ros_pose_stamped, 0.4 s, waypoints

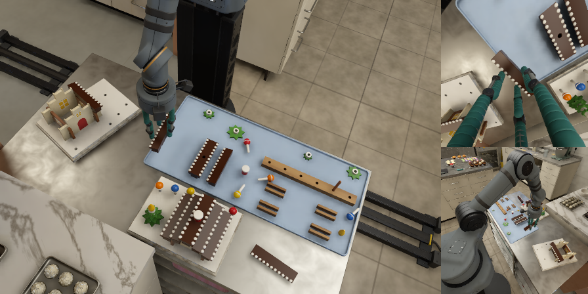R 547 143 83, 0 0 -100, -10 99 0, 44. Base. Camera 1063 495 1008, -50 -15 -85, -42 90 8
pose: {position: {x: 0.5468, y: 0.1426, z: 0.0833}, orientation: {x: -0.050, y: 0.999, z: -0.001, w: 0.001}}
gripper: {position: 0.0438}
base: {forward: 0.0000, left: 0.0000, turn_left: 0.000}

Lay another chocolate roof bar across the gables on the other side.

pose: {position: {x: 0.5802, y: 0.0638, z: 0.1434}, orientation: {x: -0.287, y: 0.958, z: -0.002, w: 0.000}}
gripper: {position: 0.0384}
base: {forward: 0.0000, left: 0.0001, turn_left: 0.000}
